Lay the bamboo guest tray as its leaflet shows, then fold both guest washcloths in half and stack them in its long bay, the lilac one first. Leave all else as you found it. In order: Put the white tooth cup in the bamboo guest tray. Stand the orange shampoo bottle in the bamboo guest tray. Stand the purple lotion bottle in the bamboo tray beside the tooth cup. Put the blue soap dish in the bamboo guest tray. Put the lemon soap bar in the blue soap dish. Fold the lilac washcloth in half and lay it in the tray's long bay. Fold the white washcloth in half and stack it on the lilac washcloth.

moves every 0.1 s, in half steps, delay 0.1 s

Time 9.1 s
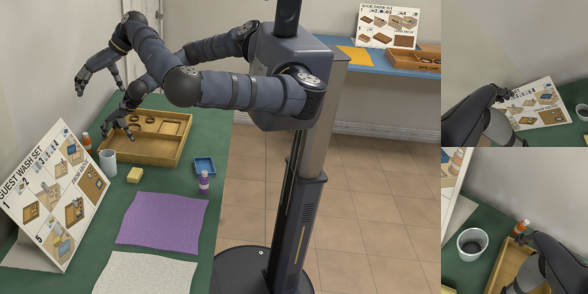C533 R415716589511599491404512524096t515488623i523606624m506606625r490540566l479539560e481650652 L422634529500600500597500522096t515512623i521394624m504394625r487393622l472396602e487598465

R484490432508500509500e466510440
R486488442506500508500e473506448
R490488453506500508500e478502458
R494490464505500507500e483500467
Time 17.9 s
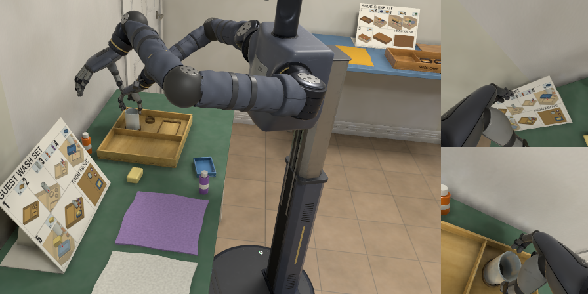C533 R418713648500600500407500538060t515509624i524584625m506584625r490540566l479539559e503630678 L422634529500600500598500522096t515512623i521394624m504394625r487393622l472396602e487598465

R471464423500492500500t500504500i500495500m500495500r500500501l500500501
R453478395500486500500i500495500m500495500r500500501l500500501
R435490385500484500500i500499500m500499500r500500501
R423500386500482500500t500509499i500497499m500497499r500500498l500500499
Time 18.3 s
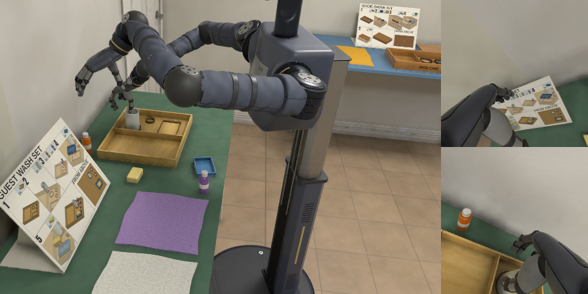C533 R410706630500600500405500531051t515514624i524579625m506580625r490540566l479539560e496633673 L422634529500600500598500522096t515512623i521394624m504394625r487393622l472396602e487598465

R417508391500482500500t500499500i500499500m500499500r500500499l501500500e422540419
R411514404500482503500t500506500i500496500m500496500r500500499l500500499e424530413
R407518414500482503500t500497500i500501500m500500501r500500501l500500501
R421520436499484502500i500501500
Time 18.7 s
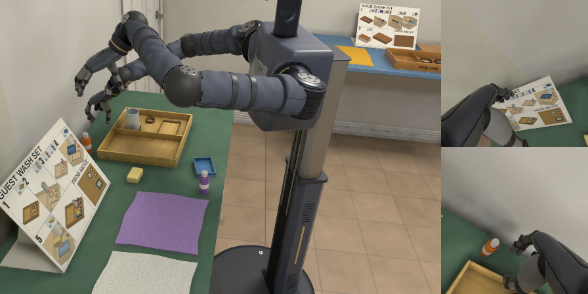C533 R391708608500600500402500517044t515518624i524577625m506577625r490540565l479539559e479642656 L422634529500600500597500522096t515512623i521394624m504394625r487393622l472396602e487598465

R443518460499488502500m500501500
R467512483
R488504495
hold
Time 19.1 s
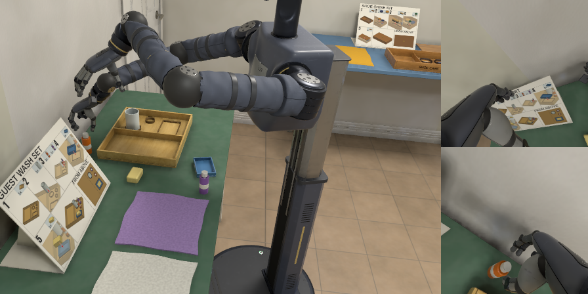C533 R381711599500600500401501510048t515516624i524578625m506578625r490540566l478539560e471645642 L422634528500600500598500522096t515512623i521394624m504394625r487393622l472396602e487598465

hold
R502504501502500501500
R502518504
R503532505
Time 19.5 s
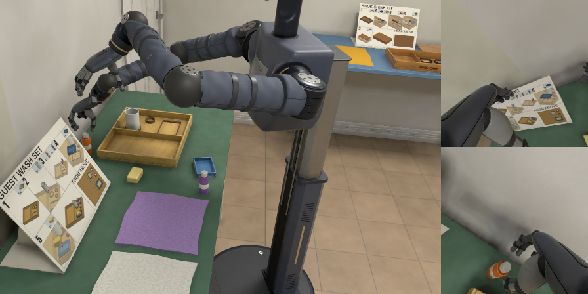C533 R381712600499600500401499510048t515515624i524578625m506578625r490540566l478539560e471645642 L422634529500600500598500522096t515512623i521394624m504394625r487393622l472396602e487598465

R502542504500498500500
R502544501
R502542501
R500538500
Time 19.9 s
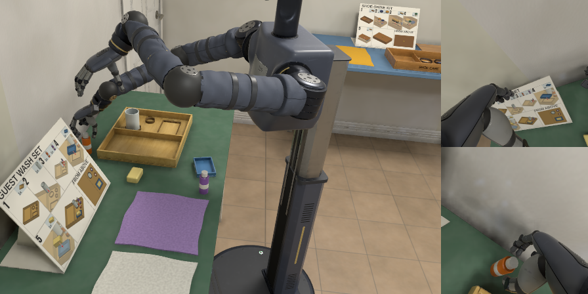C533 R381721600500600500400500509048t515515624i524578625m506578625r490540566l478539560e471649640 L422634529500600500598500522096t515512623i521394624m504394625r487393622l472396602e487598465

R500522500
hold
hold
Rt500504500i500496500m500496500
Rt500505500i500495500m500495500
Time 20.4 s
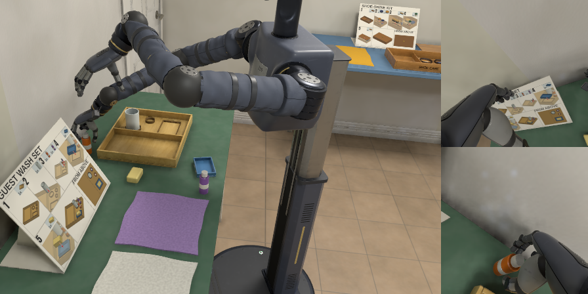C533 R381725600500600500400500509048t515515624i524578625m506578625r490540566l478539560e472651638 L422634529500600500598500522096t515512623i521394624m504394625r487393622l472396602e487598465

Rm500495500
Rt500504500i500495500m500495500
Rt500504500i500495500m500495500
Rm500495500
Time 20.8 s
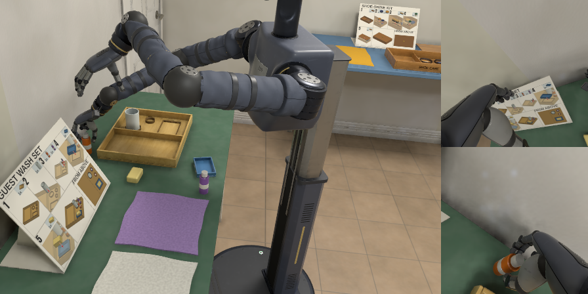C533 R381725600500600500400500509037t515520624i524573625m506572625r490540566l478539560e472651638 L422634529500600500598500522096t515512623i521394624m504394625r487393622l472396602e487598465

Rt500503500i500496500m500495500
Rt500504500i500496500m500495500
Rt500501500i500495500m500495500
Rt500504499i500499499m500499499l501500499
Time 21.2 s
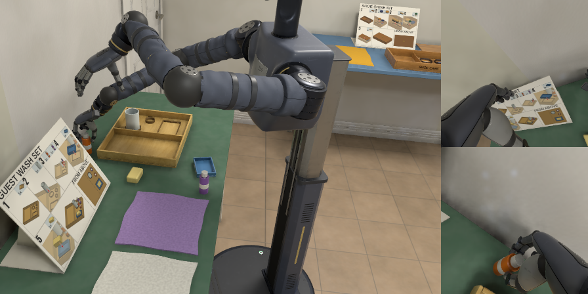C533 R381725600500600500400500509029t515523624i524568625m506567625r490540566l478539560e472651638 L422634529500600500598500522096t515512623i521394624m504394625r487393622l472396602e487598465

Rt501512498i499496499m500496498r500500498l501500498
Rt502520495i499493498m500493497r500500497l501500497
Rt502520495i499491498m500492497r500500497
Rt502520494i499489497m500490496r500500497l501500497
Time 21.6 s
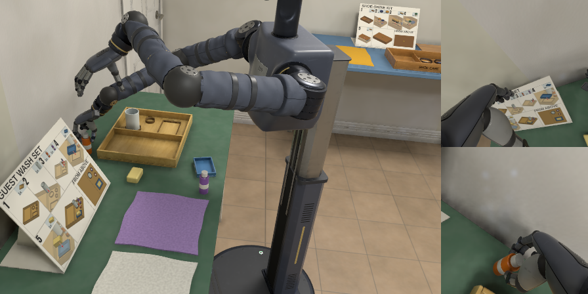C533 R381725600500600500400500510027t515525624i524568625m506566625r490540564l479539558e472651638 L422634529500600500598500522096t515512623i521394624m504394625r487393622l472396602e487598465

Rr500500497
Rr500500497l500500498
Rr500500497l500500498
R500496500
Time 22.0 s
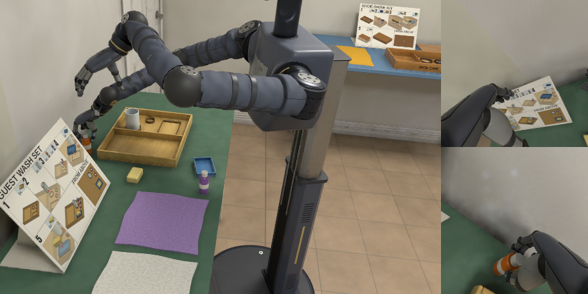C533 R381725600500600500400500509026t515526624i525568625m506566625r490540560l479539555e472651638 L422634529500600500598500522096t515512623i521394624m504394625r487393622l472396602e487598465

R501478498r500501497l500501498
R503454500500498500500e498474521
R516438503500490500500
R530432505500478500500t502519495i498488497r499501499l500501499
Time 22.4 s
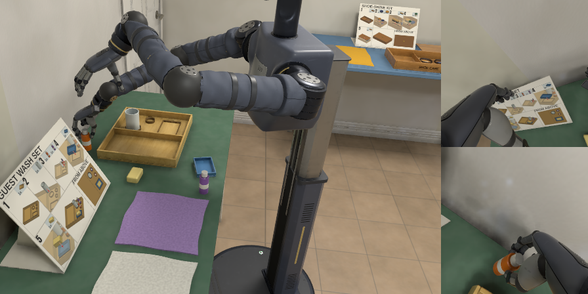C533 R382718600499600500400499508026t515526624i525568625m506566625r490541557l479540553e472648640 L422634529500600500598500522096t515512623i521394624m504394625r487393622l472396602e487598465

R549440510500464500500
R565450516500454500500
R573464522500448500500i498489497m499490497r500501499l500501499
R573476528500446497500
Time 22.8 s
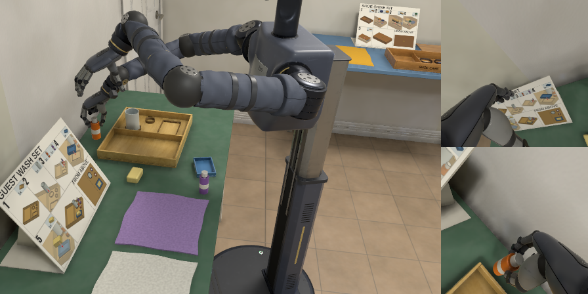C533 R393706603499600500402499480026t515525624i525567625m506565625r490542557l478541552e478641655 L422634529500600500598500522096t515512623i521394624m504394625r487393622l472396602e487598465

R574488533500444497500
R574496539498444499500
R574500546498446499500
R573506556498446499500
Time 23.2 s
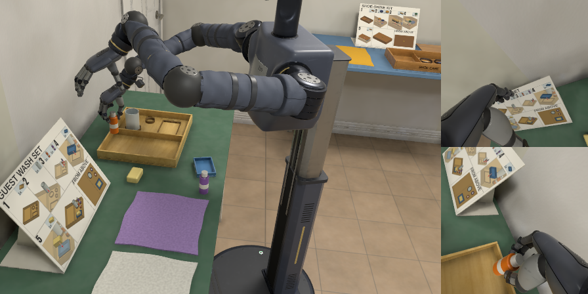C533 R409704611499600500418500442026t515525624i524567625m506565625r490542556l478542551e489634668 L422634529500600500598500522096t515512623i521394624m504394625r487393622l472396602e487598465

R573512569500446500500
R569516579500446500500
R566522592498448499500
R559526604498452499500
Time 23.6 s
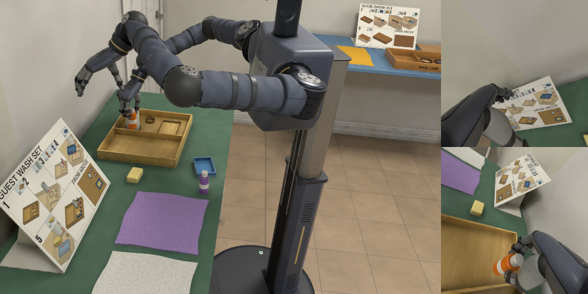C533 R425707626499600501447500415026t515525624i524567625m506565625r490542556l478542551e501629677 L422634529500600500598500522096t515512623i521394624m504394625r487393622l472396602e487598465

R548530614500460500500
R537532617500468500500
R524532617500478497500
R514528608501488498500e490514494
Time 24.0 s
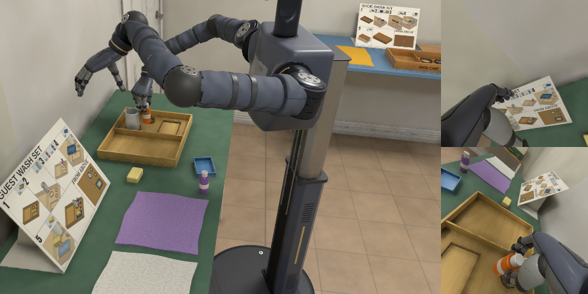C533 R434713651499600500473500404026t516525624i524567625m506565625r490542556l478542551e506627680 L422634529500600500598500522096t515512623i521394624m504394625r487393622l472396602e487598465

R504522582e484512491
R498512556
R498506527
hold
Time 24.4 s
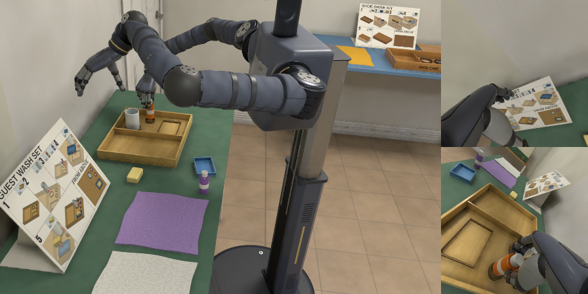C533 R435717667500600500476500403026t516525624i524567625m506565625r490542556l478542551e504630678 L422634529500600500598500522096t515512623i521394624m504394625r487393622l472396602e487598465

hold
hold
R500502500
R500506500
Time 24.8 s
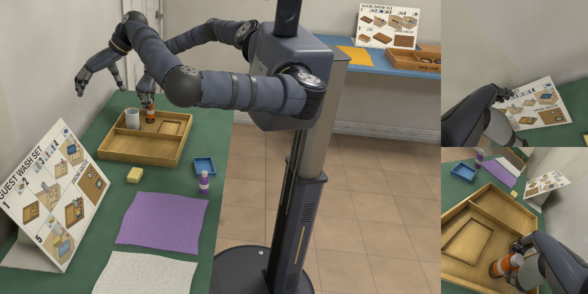C533 R435718667500600500476500403026t516525624i524567625m506565625r490542556l478542551e504631678 L422634529500600500598500522096t515512623i521394624m504394625r487393622l472396602e487598465

R498510499
R497510500
R498510499
R500510500
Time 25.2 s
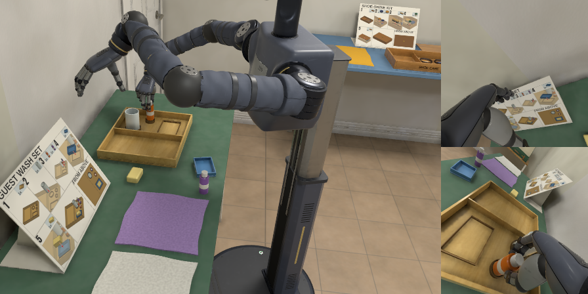C533 R435720668500600500476500403026t516525624i524567625m506565625r490542556l478542551e503632677 L422634529500600500598500522096t515512623i521394624m504394625r487393622l472396602e487598465

R500510500t501520495m500492497r500501500
R500510500
R501510498
R501508498
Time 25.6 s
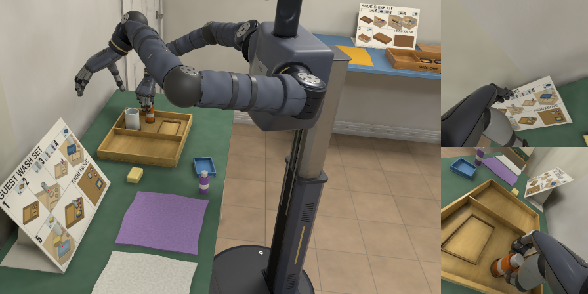C533 R434722668500600500476500403026t515525624i524567625m506565625r490543556l478542551e502634676 L422634529500600500598500522096t515512623i521394624m504394625r487393622l472396602e487598465

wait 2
Rt500514496i498492498m500494498
Rt500504499i500498499m500498499
Rt500499500i500501500m500501500
Rt500498500i500502500m500502500
Rt500497500i500504500m500503500
Rt500496500i500505500m500505500
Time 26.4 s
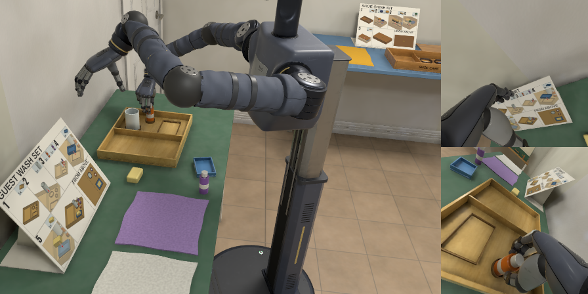C533 R435723667500600500476500403030t515523625i524569625m506566625r490543556l478542551e502634676 L422634529500600500598500522096t515512623i521394624m504394625r487393622l472396602e487598465

Rt500495500i500506500m500509500r500500503l500500503
R500500500m500507500r500497506l500499504
Rt500498500i500502500r500499504l501498506
Rm501501500r500497504l501499503
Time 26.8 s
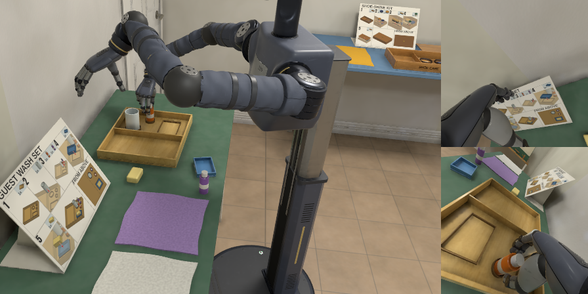C533 R435723667500600501476500403042t515518624i524575625m506575625r490542559l478541553e502634676 L422634529500600500598500522096t515512623i521394624m504394625r487393622l472396602e487598465

R500494500r500498503l500500502
R500474500r500499503l500500502
R500452500t500498500i500503500m500503500r500500502
R501442498
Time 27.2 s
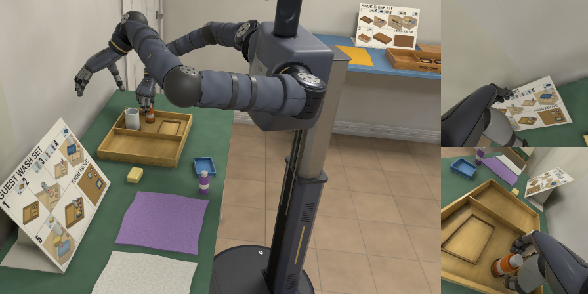C533 R434721667500600500476500403043t515518624i524576625m507575625r490539564l478540557e502633677 L422634529500600500598500522096t515512623i521394624m504394625r487393622l472396602e487598465

R501446493500498500500r500501502
R497458469500496500500l500499501
R496472439498496499500
R499482405498494499500
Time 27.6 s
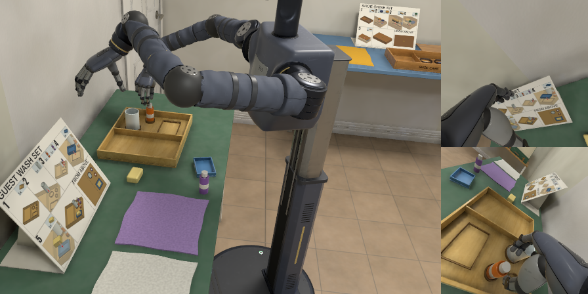C533 R434710665499600501477501403048t515516624i524578625m506578625r490540566l478540559e506627680 L422634529500600500598500522096t515512623i521394624m504394625r487393622l472396602e487598465

R504486380500492500500
R510490367500490500500l501500500
R517492365499490502500
R521492366499492502500e485504493
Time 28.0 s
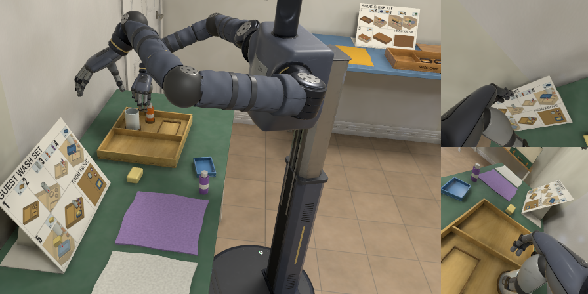C533 R435707640500600501483501401048t515516624i524578625m506578625r490541566l478539559e506626680 L422634529500600500598500522096t515512623i521394624m504394625r487393622l472396602e487598465

R527494369498494499500
R533496368498494499500
R540498369498492499500
R546496371
